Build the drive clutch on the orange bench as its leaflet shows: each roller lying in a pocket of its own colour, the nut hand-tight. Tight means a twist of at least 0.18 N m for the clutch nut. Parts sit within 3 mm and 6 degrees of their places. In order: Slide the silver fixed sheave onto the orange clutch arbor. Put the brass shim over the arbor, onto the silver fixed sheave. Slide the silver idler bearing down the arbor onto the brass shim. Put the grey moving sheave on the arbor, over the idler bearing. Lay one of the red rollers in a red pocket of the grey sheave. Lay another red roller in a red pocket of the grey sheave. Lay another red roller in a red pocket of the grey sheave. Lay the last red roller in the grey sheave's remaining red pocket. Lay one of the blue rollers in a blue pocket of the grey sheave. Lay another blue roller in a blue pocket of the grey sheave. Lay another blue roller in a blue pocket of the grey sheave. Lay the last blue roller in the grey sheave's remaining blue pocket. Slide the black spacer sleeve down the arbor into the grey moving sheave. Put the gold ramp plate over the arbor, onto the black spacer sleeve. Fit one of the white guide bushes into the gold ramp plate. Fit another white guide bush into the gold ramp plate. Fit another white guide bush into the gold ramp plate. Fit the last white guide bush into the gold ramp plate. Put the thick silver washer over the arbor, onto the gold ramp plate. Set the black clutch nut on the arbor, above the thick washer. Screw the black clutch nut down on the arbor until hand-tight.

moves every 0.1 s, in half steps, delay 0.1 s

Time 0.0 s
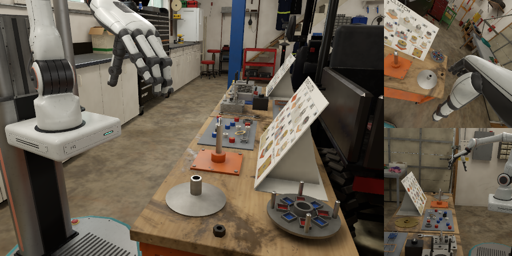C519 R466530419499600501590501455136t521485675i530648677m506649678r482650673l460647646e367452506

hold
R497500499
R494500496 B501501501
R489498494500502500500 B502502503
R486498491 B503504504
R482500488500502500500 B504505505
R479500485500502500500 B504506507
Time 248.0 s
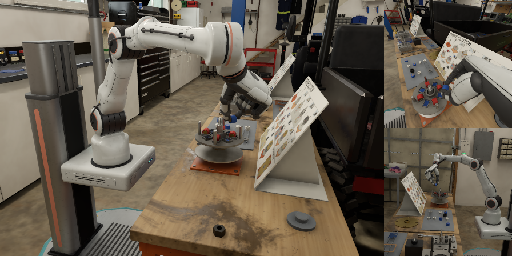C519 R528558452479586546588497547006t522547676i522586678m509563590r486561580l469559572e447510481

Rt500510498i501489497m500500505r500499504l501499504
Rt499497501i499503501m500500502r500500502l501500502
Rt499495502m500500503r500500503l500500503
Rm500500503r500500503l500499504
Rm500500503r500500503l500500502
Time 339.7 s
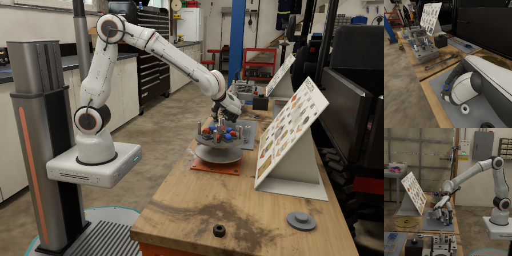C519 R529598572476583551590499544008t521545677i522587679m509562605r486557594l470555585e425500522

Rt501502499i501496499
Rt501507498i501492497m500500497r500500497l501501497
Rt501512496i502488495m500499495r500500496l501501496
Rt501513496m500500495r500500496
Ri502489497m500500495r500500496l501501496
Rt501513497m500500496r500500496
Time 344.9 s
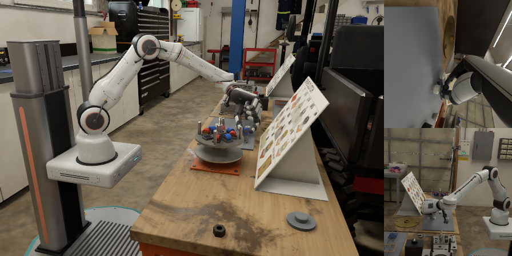C519 R554598533479556420597504477007t522546677i523585678m509564589r486561579l469560572e449517547

R499506498
R499506498
R497498499t502513496i501489497
hold
hold
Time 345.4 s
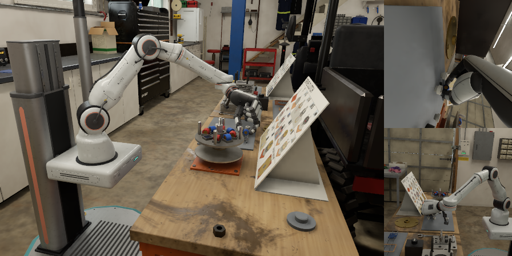C519 R554599533480556420597504478007t522546677i523585678m509564589r486561579l469560572e449517547

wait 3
Rt501510497i501490497
Rt501504499i501496499
Rt500499500i500501500
Rt500499500
Rt500499500i500502500
Rt500498500i499502500
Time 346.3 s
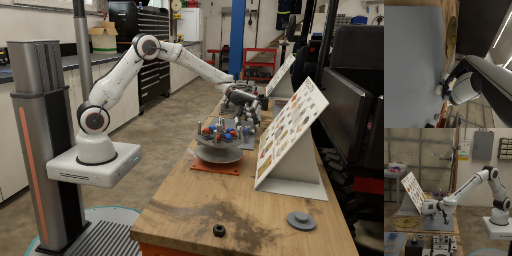C519 R554599533480556420597504478009t522545676i522587678m509564589r486561579l469560572e449517547

Rt500497500i499503500
hold
Rt500499500i500502500m500499502r500499502l500499502
Rm500501505r500496505l501496504
R499496498m500500507r500497509l502495506
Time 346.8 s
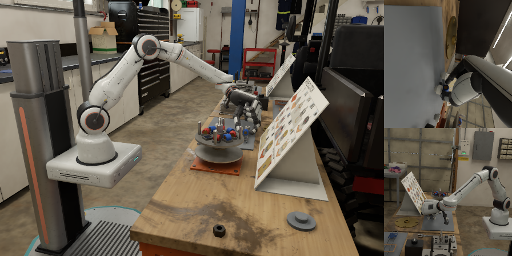C519 R554599533480556420597504478014t522542676i522590678m509564589r486561579l469560572e449517547

R499484498m500496508r500499506l501499505
R497468499m499498509r500500504l501500504
R495464498505492502500m499501505r500500503l500500502
R494470496511484506500m499502505r500500503l500500502
R495478494515476509500r500500503l500500502
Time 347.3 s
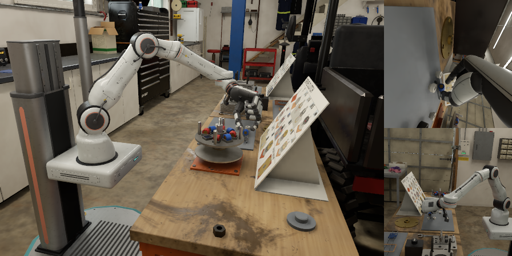C519 R554595533481557420598505480013t522542676i522591678m509562601r486557589l470556580e447515546

R494486492518472509500r500500503l501500502
R494490492520472510500m500499502r500500503l501500502
R492490493522472510500l500500503
R492490493522470510500
R492490493522470510500
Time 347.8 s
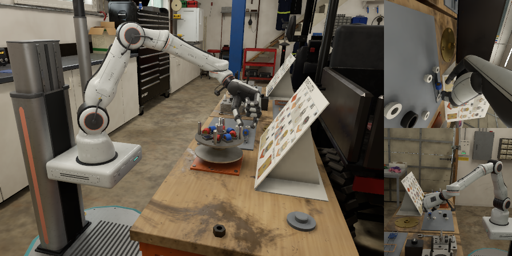C519 R554591532494568426599515506013t522542676i522591678m509562605r486557593l470556583e435505537

R494490492522472510500
R494490492523472511500l501500500
R494490492523472511500
R496490491522470510500
R497492488522470510500
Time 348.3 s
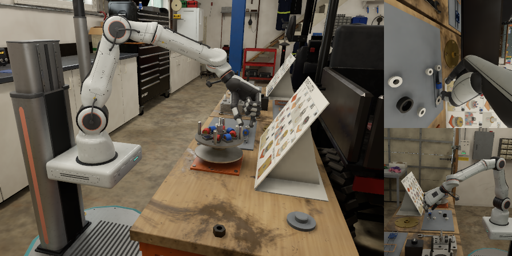C519 R553590531505580440590522537013t521542676i522591678m509562605r486557594l470556585e425501529

R497492488522472510500
R498496490523472511500
R498498492523472511500
R499500494523472511500
R499500494523472511500
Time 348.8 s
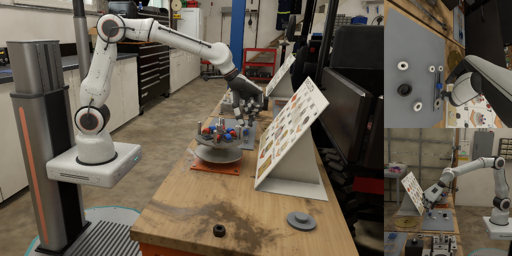C519 R552589529511590458574521564013t522542676i522591678m509562605r486557594l470556584e424500524

R499502494520472510500
R498502492521472512500
R499504494521470512500
R501504493521470512500
R501502493521472512500
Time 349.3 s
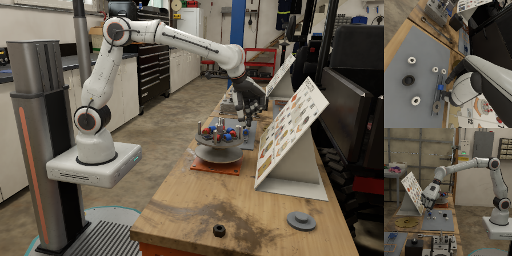C519 R553590529510597476554515583013t521542676i522591678m509562605r486557594l470556584e432503519

R499502494521472512500
R499504494521474512500
R500504496518476511500
R500502496513482509500
R498502496510488507500
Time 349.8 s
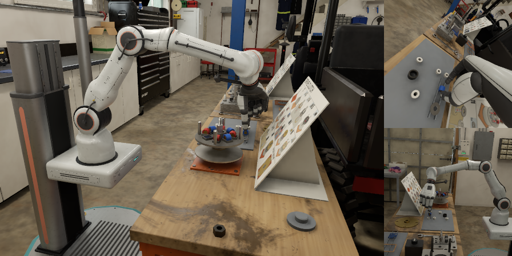C519 R553591528504600498527501596013t522542676i522591678m509562605r486557594l470556584e446510514

R497500499506494504500
hold
hold
hold
hold
R499502498
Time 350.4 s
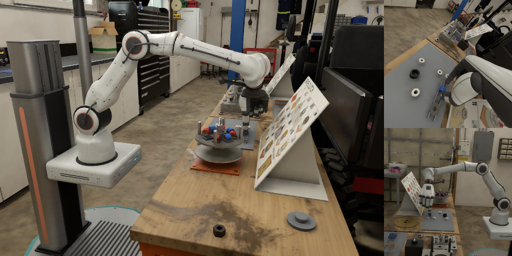C519 R553591528501600503521497598013t522542676i522591678m509562605r486557594l470556584e450513512

R501504497500498500500
R503508497
R501510497
R499512498
R499512498
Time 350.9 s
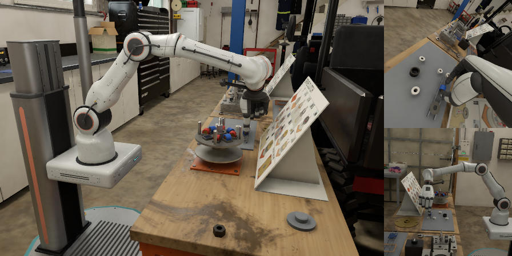C519 R554593528501600503521497598013t522542676i522591678m509562605r486557594l470556584e451514512

R499508498
R497504499
R497500499500500500500
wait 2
Rt500502500i500497500
Rt500505500i500495500
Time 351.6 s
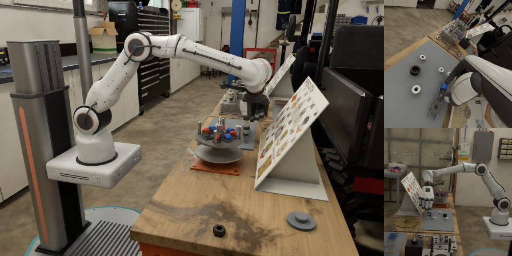C519 R554596528500600503521497598013t522542676i522591678m509562605r486557594l470556584e451515512

Ri500494500
Rt500504500i500494500
Rt500504500i501494500
Rt500504500i501494500
Rt500502500i501496499
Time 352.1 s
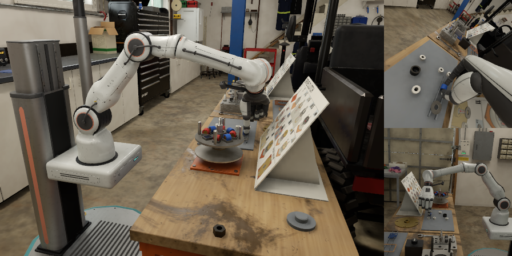C519 R554596528501600503521497598004t522547677i522584679m509562605r486557594l470556584e451515512

Rt500506498i501492497m500500497r500500498l500500498
Rt501511496i502488495m500499495r500500496l500500496
Rt501513496m500500495r500500496l501500496
Rt501514496i501488496m500500495r500500496l501501496
Rm500500495r500500496l501501496
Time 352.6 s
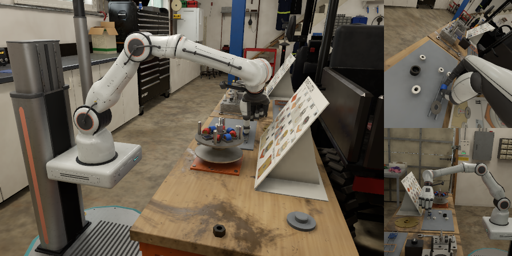C519 R554596528501600503521497598003t522548676i523582678m509561601r486557590l470556581e451515512

Rr500501496
Rm500500496r500501496l500501497
Ri502488496m500500496r500501496l500501497
hold
Rm500500496r499501496l500501497
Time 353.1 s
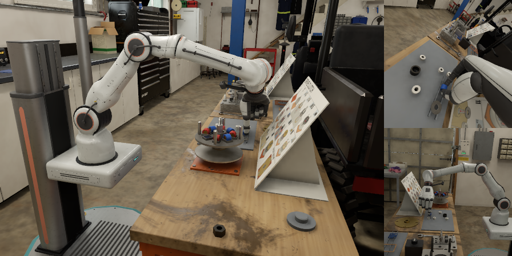C519 R554596528501600503521497598003t521548676i523582678m509562595r486558584l470558576e451515512

R498496501
R498480501m500501497r499502498
R497460499500502500500
R495446494503508501500t502513496m500502498r500502499l500501499
R490446487505514502500
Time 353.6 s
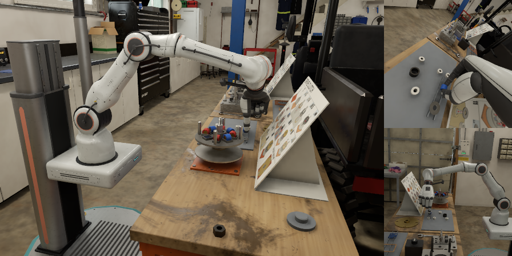C519 R554592528501600503521497598003t521548676i523582678m509563590r486560580l469559573e451514512

R483458482507524501500
R477472480508530503500
R475480479510532502500
R476480476509534500500
R473478475509534500500
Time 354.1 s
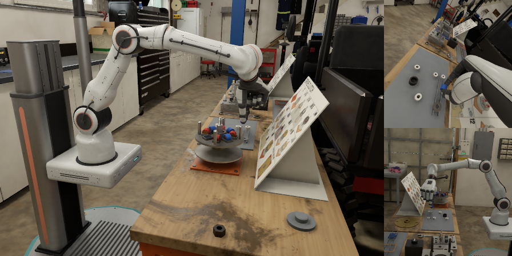C519 R549582524500600509543492590004t522548676i523582678m509564589r486561580l469560572e440508511

R474478477510532502500
R474478477510532502500
R476478476507532501500
R476478476507534501500
R477478478510534502500
